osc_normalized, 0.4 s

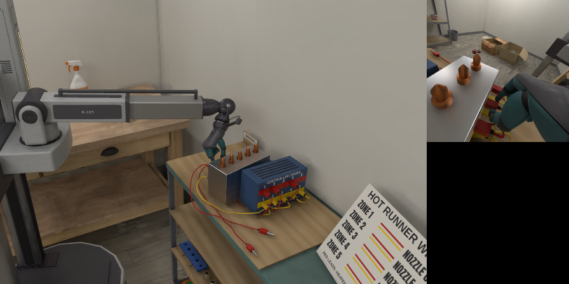R 755 -112 972, 21 -27 -94, -87 -49 -6, 3, tips 16 32 121, 16 68 122, 7 32 72, -8 28 66, -18 30 58. Base. Camera 516 -1583 1884, 13 87 -48, 99 -14 1

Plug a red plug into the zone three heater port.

[-0.116, 0.248, 0.241, 0.032, 0.016, 0.196, 0.81, -0.003, -0.009, 0.001, 0.000, 0.000, 0.000, -0.006, 0.009, 0.027, 0.002, 0.015, 0.033, -0.002, 0.004, 0.033, 0.000, 0.000, 0.000]
